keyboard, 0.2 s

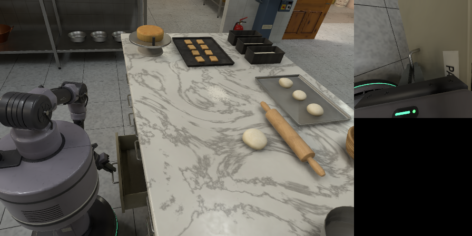R -281 1173 838, 55 82 15, 80 -57 21, 10. Camera 1533, 6 65 76, 100 -9 0

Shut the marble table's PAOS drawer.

> d36 w10 x10
